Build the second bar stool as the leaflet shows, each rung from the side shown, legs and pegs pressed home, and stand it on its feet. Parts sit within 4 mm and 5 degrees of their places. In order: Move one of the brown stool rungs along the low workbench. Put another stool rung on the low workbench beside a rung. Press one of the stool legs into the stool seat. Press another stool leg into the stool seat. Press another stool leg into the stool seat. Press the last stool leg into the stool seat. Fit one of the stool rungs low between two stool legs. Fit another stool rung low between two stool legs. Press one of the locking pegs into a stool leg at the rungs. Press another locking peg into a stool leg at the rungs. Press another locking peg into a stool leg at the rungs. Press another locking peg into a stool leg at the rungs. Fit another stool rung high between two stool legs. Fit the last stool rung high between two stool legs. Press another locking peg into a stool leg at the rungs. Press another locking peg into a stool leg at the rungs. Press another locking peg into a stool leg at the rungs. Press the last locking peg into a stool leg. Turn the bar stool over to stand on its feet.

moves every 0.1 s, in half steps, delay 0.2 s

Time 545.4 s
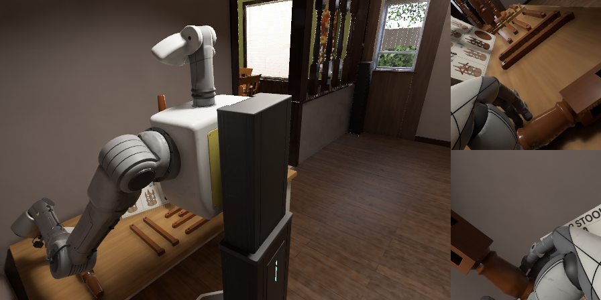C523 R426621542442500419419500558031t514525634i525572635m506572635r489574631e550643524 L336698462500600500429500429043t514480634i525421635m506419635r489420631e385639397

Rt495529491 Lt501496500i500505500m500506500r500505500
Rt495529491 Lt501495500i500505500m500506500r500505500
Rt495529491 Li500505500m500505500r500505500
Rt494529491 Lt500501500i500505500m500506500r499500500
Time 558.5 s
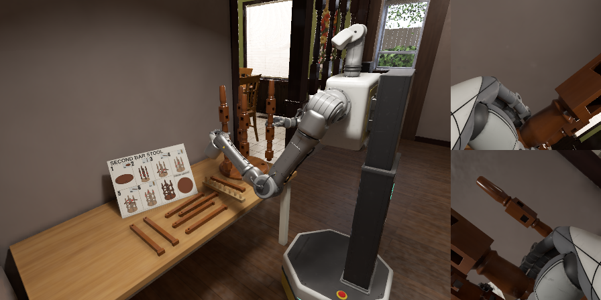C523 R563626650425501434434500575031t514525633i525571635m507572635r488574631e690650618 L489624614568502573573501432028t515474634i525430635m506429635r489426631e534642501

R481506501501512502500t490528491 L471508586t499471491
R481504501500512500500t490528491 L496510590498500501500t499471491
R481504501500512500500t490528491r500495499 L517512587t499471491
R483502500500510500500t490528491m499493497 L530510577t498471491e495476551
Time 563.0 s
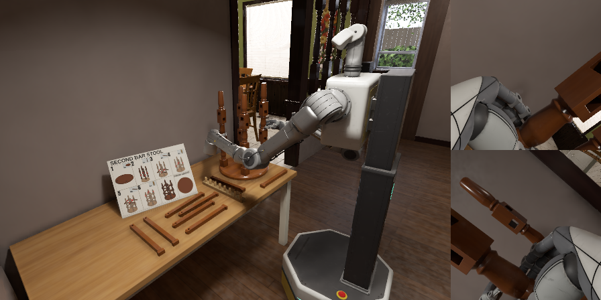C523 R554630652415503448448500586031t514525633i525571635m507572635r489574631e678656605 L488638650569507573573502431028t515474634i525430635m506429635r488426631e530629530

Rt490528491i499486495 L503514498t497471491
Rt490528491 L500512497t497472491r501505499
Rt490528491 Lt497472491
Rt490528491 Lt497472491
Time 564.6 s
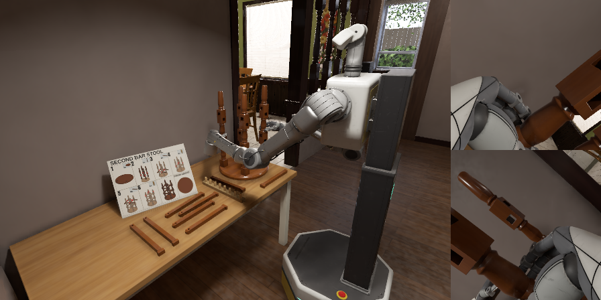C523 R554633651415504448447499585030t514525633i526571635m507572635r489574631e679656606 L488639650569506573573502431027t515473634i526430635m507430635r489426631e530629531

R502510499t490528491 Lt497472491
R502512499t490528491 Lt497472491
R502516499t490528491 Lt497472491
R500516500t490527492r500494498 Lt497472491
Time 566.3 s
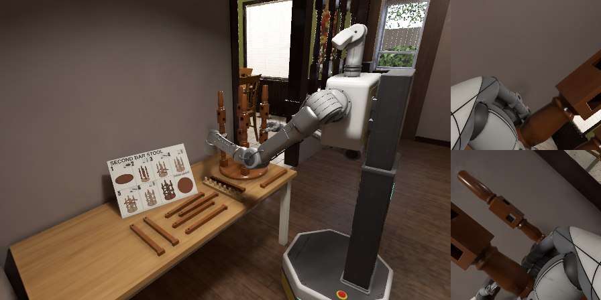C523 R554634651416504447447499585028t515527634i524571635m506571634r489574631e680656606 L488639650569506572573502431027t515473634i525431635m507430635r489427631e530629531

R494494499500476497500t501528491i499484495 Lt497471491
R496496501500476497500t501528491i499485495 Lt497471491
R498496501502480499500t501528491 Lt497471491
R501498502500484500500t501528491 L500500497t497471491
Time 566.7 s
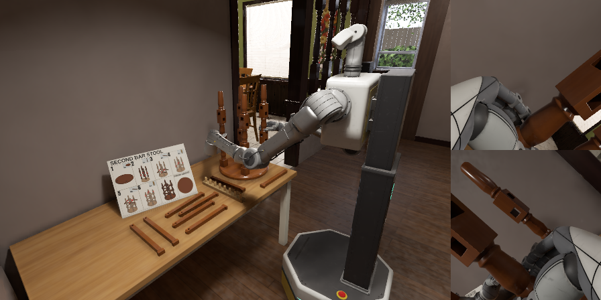C523 R554633651425506434434500575028t515527634i525571635m507571635r489574631e683651620 L488639650569507572573502431026t515474634i525431635m507430635r489427631e530629531

R500496500500490500500t501528491m499495498 Lt497471491
Rt501528491 Lt497471491
Rt501528491 Lt497471491
R502498499502500499500t500528491 Lt497471491
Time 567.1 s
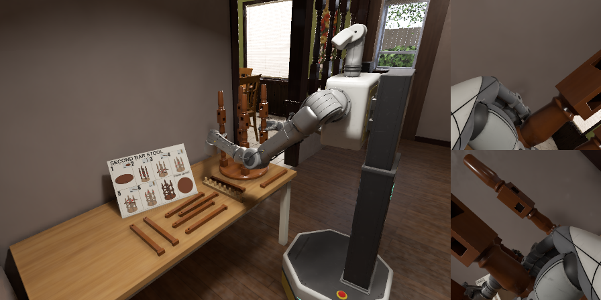C523 R554633651429506430430500571028t515527634i525571635m507571634r489574631e684648627 L488639650569507572573502431026t515473634i525431635m507430635r489427631e530629531

Rt500528491 Lt497471491
R499496498503500500500t500528491 Lt497471491
R498496497507502502500t500528491 Lt497471491
R496498495508502504500t500528491 Lt497471491
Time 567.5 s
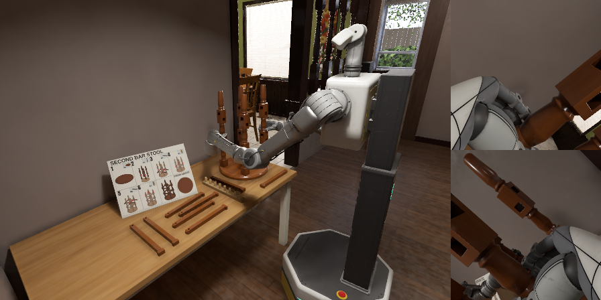C523 R554633651429507430429499571028t515527634i524571635m506571634r489574631e684648627 L488639650569507572573502431026t515473634i525431635m507430635r489427631e530629531

R498500494507502502500t500528491 Lt497471491
R499500496504500502500t499528491 Lt497471491
R500498497t499528491 Lt497471491
Rt499528491m500495499 Lt497471491
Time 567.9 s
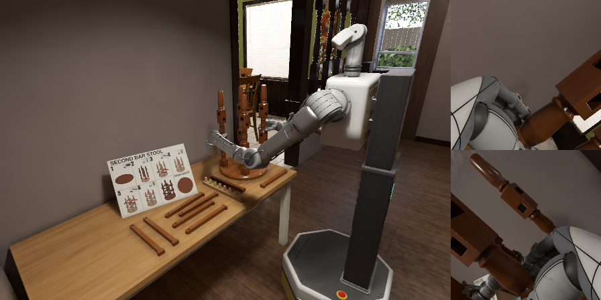C523 R553634651428509431430495571028t515527634i524571635m506571634r489574631e684648626 L488639650569507572573502431026t515473634i525431635m507430635r489427631e530629531

Rt499528491 Lt497471491
Rt499528491 Lt497471491
Rt499528491 Lt497471491
Rt499528491 Lt497471491
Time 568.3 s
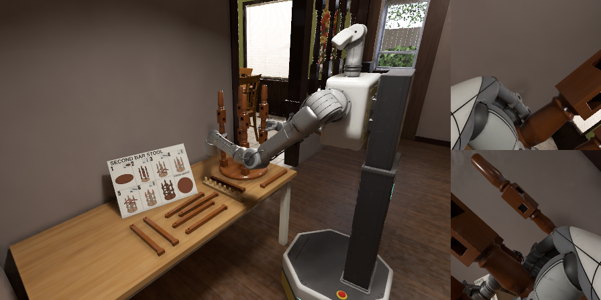C523 R553634651428508431430494571028t515527634i525571635m507571635r489574631e684648626 L488639650569507572573502431026t515473634i525431635m507430635r489427631e530629531

R500498497t498528491r499496499 Lt497471491
Rt498528491 Lt497471491
Rt498528491 Lt497471491
R499498498t498528491 Lt497471491
Rt498528490 Lt497471491
R502496499t498528490 Lt497471491r500505499
R506496501t497528491 Lt497471491
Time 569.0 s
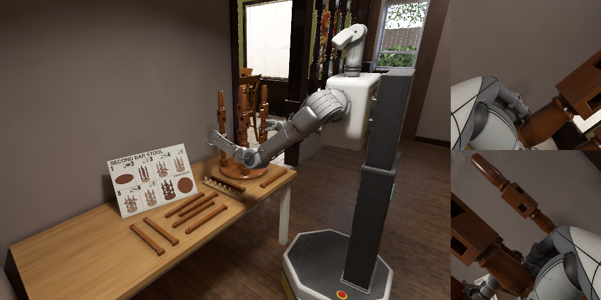C523 R553634651428508431430495571028t515527633i525571635m507571635r488574631e684648626 L488639650569507572573502431026t515473634i525431635m507430635r489427631e530629531

R508496501t497527491 Lt497471491
R506498501t497527491 Lt497471491
R502500499t497527491 Lt497471491
R500502497t497527491 Lt497471491
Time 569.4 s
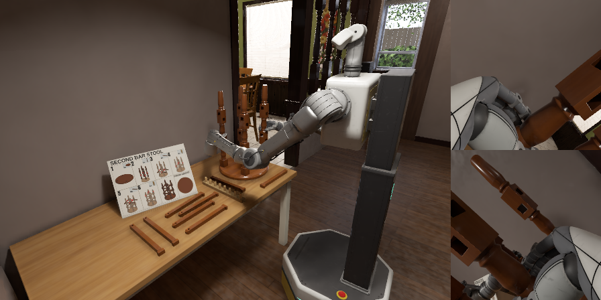C523 R554634651428508431430494571028t515527633i525571635m507571635r488574631e685648626 L488639650569507572573502431026t515473634i525431635m507430635r489427631e530629531

R500504497t496527491 Lt497471491
R500506497t496527491 Lt497471490
R500508497t496527491 Lt497471491
R500508497t496527491 Lt497471491
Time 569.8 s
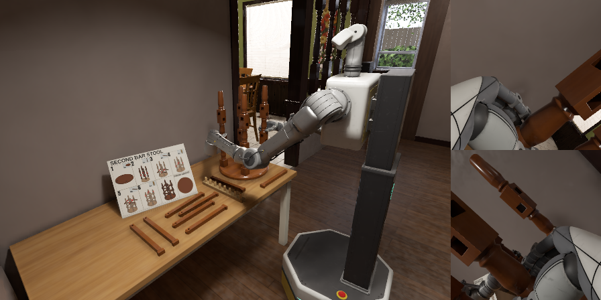C523 R554635651428508431430494571028t515527633i525571635m507571635r488574631e685648626 L488639650569507572573502431026t515473634i525431635m507430635r489427631e530629531

R500510497t496527491 Lt497471491
R498508497t496527491 Lt497471491
R496508495t495527491 Lt497471490
R496506495t495527491 Lt497471490
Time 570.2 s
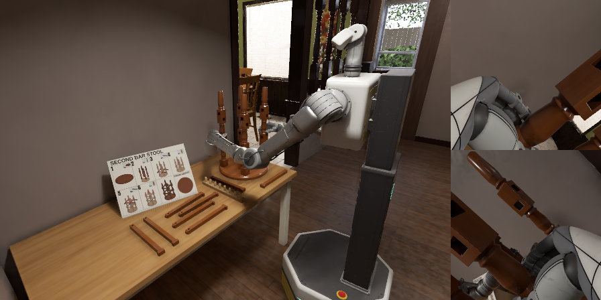C523 R554638651428508431430494571028t515527633i525571635m507571635r488574631e685648626 L488639650569507572573502431026t515473634i525431635m507430635r489427631e530629531

R499504496t495527491i499485495 Lt497471491
R499504496t495527491 Lt497471491
R500504497t495527491 Lt497471491
R500504497t494527491 Lt497471491
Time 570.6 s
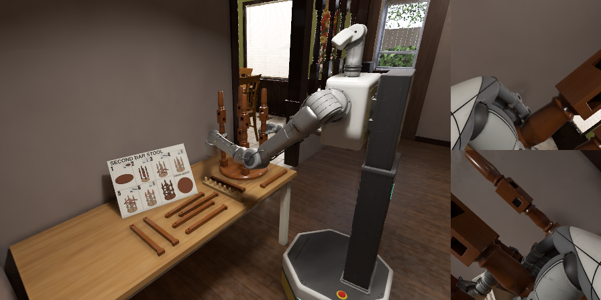C523 R553639650428508431430494571028t515527633i525571635m507571635r488574631e684649625 L488639650569507572573502431026t515473634i525431635m507430635r489427631e530629531

R502506499t494527491 Lt497471491
R500508497t494527491 Lt497471491r500506498
R502510499t494527491 Lt497471491
R500512497t494527491 Lt497471491
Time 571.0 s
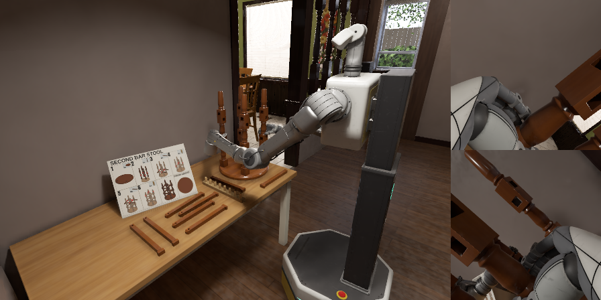C523 R554640650428508431430494571028t515528633i525572635m507571635r488574631e684649625 L488639650569507573573502431026t515473634i525431635m507430635r489427631e530629531

R499514498t494527491 Lt497471491r500505499
R499518498t493527491 Lt497471491
R500498500500500500500t493527491 L499498498t497471491i498514496
Rt502527491m499494497r501496499 Lt497472491r500506498
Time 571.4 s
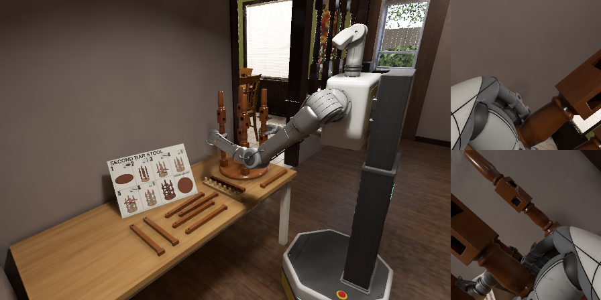C523 R553640650428508431430494572028t515528633i526571635m508571635r488574631e684649625 L488639650569507573573502431026t515473634i525431635m507430635r489427631e530629531

Rt502527491 Lt497472491
R502498499t502528491 L500498497t497471490
Rt502528491m499494498 Lt497471490
Rt502527491 Lt497471490r500505499
R502498499500500497500t502527491 Lt497471490
R500496500t502527491 L500496497t497471490
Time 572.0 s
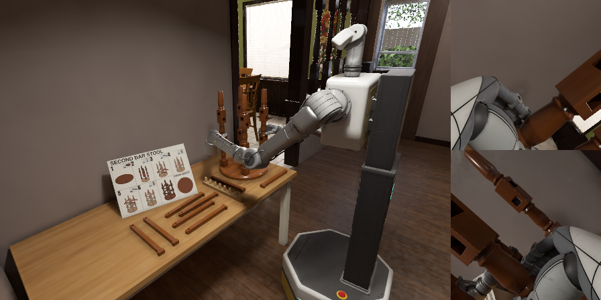C523 R553640650428508431430494571027t515527633i525571635m507571634r488574631e684649625 L488639650569507572573502431026t515473634i525431635m507430635r489427631e530629531

R499494498t502527491 L500492497t497471490
Rt502528491 L499490498t497471490
R500492497t502528491i498486496 Lt497471490
Rt502528491 Lt497471490
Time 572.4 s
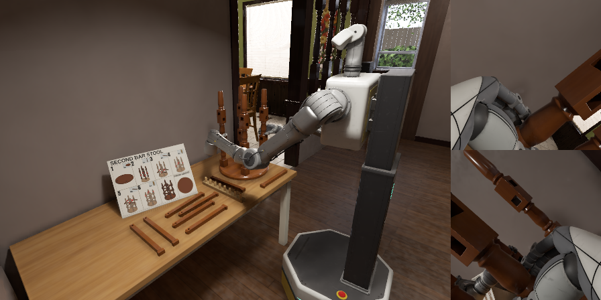C523 R553640650428509431430495571027t515527633i525571635m507571634r489574631e684649625 L488638650569507573573501431026t515474634i525431635m507430635r489427631e530630530

Rt502528491 L500490497t497471491
Rt502528491 Lt497471491
Rt502528491 Lt497471491
Rt502528491 Lt497470490
Rt502528491 Lt497470490
Rt502528491 Lt497471490
Rt502528491r500496499 Lt497471491e481486494
Rt502528491 Lt497471491e465476483
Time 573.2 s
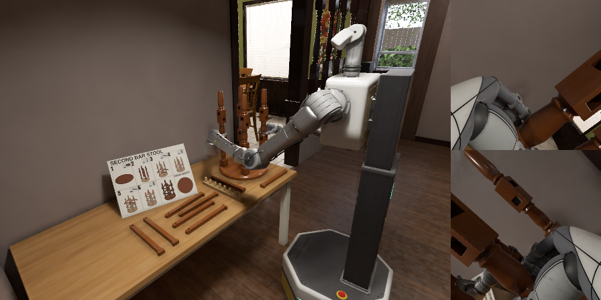C523 R553639650428509431430495571027t515527633i524571635m507571634r489574631e685649625 L488638651569507572573501431026t515474634i525431635m507431635r489427631e530630530

Rt502528491m500495498 Lt497471491e457470479
Rt502528491 Lt497471491e457470482
R502494499t502528491 Lt497471491e462470486
R500494503500496500500t502528491 L498492491500496500500t497471491
